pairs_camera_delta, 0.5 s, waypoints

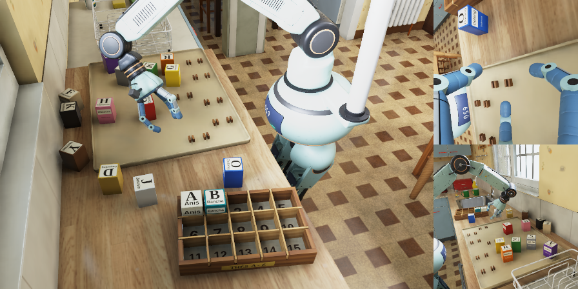R -137 -75 1042, 56 80 23, -62 22 75, 73, tips 0 -45 147, 39 22 147, -39 22 147. Base. Camera 764, 0 -73 -68

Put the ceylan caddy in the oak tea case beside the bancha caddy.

position x=+0 y=+0 z=+0 rotation rx=+0.2 ry=-0.2 rz=+0.2 grip=+1 thumb thumb_x=+0 thumb_y=+0 thumb_z=+0 index index_x=+0 index_y=+0 index_z=+0 middle middle_x=+0 middle_y=+0 middle_z=+0 | base forward=+1 left=-52 turn_left=+0.0
